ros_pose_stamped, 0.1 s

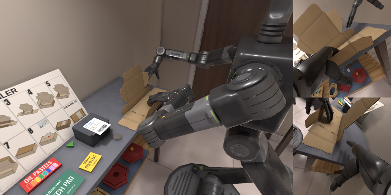R 554 -300 826, 1 4 -100, 23 97 4, 96, tips 16 -28 116, 26 141 100, 5 154 102, -18 145 98, -40 121 87. L 397 -82 799, 28 -6 -96, -96 6 -28, 96, tips 15 12 123, 21 -106 124, 4 -106 125, -13 -107 121, -28 -103 103. Base. Camera 97 631 1364, 40 -74 -55, -88 -48 1
right_pose: {position: {x: 0.5545, y: -0.3005, z: 0.8256}, orientation: {x: 0.114, y: 0.993, z: 0.020, w: 0.001}}
right_gripper: {position: 0.0960}
right_thumb: {thumb_x: 0.0160, thumb_y: -0.0279, thumb_z: 0.1161}
right_index: {index_x: 0.0261, index_y: 0.1412, index_z: 0.1001}
right_middle: {middle_x: 0.0046, middle_y: 0.1537, middle_z: 0.1020}
right_ring: {ring_x: -0.0180, ring_y: 0.1449, ring_z: 0.0977}
right_little: {little_x: -0.0395, little_y: 0.1215, little_z: 0.0875}
left_pose: {position: {x: 0.3970, y: -0.0820, z: 0.7992}, orientation: {x: -0.675, y: 0.724, z: -0.116, w: 0.084}}
left_gripper: {position: 0.0960}
left_thumb: {thumb_x: 0.0149, thumb_y: 0.0121, thumb_z: 0.1229}
left_index: {index_x: 0.0211, index_y: -0.1060, index_z: 0.1237}
left_middle: {middle_x: 0.0040, middle_y: -0.1064, middle_z: 0.1249}
left_ring: {ring_x: -0.0128, ring_y: -0.1067, ring_z: 0.1212}
left_little: {little_x: -0.0279, little_y: -0.1030, little_z: 0.1030}
base: {forward: 0.0000, left: 0.0000, turn_left: 0.000}

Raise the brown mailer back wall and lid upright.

right_pose: {position: {x: 0.5548, y: -0.3006, z: 0.8252}, orientation: {x: 0.114, y: 0.993, z: 0.020, w: 0.001}}
right_thumb: {thumb_x: 0.0158, thumb_y: -0.0279, thumb_z: 0.1161}
right_index: {index_x: 0.0263, index_y: 0.1418, index_z: 0.0986}
right_middle: {middle_x: 0.0047, middle_y: 0.1537, middle_z: 0.1020}
right_ring: {ring_x: -0.0178, ring_y: 0.1443, ring_z: 0.0972}
right_little: {little_x: -0.0399, little_y: 0.1222, little_z: 0.0861}
left_pose: {position: {x: 0.3951, y: -0.0815, z: 0.7964}, orientation: {x: -0.673, y: 0.728, z: -0.107, w: 0.074}}
left_thumb: {thumb_x: 0.0149, thumb_y: 0.0124, thumb_z: 0.1236}
left_index: {index_x: 0.0211, index_y: -0.1067, index_z: 0.1235}
left_middle: {middle_x: 0.0060, middle_y: -0.0995, middle_z: 0.1270}
left_ring: {ring_x: -0.0128, ring_y: -0.1069, ring_z: 0.1211}
left_little: {little_x: -0.0283, little_y: -0.1043, little_z: 0.1021}
base: {forward: 0.0000, left: 0.0001, turn_left: 0.000}
